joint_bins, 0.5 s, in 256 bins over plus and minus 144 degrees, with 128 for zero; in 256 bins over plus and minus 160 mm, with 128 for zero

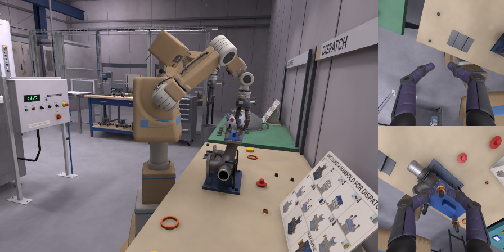R joints 136 10 -129 93 -59 43 -114, 411 -168 281, 0 0 -100, 23 -97 0, 24, tips 0 -21 146, 0 20 147. L joints 151 29 -137 98 -75 48 -127, 375 320 352, 0 0 -100, 0 -100 0, 26, tips 0 22 146, 0 -21 147. Torso joints 567. Base. Camera -31 -1230 523, 16 96 -22, 99 -15 4

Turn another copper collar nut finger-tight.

128 128 128 128 128 128 116 0 128 132 128 128 122 128 128 128 128 128 128 128 128 53 128 128 128 128 128 128 128 128 128 128
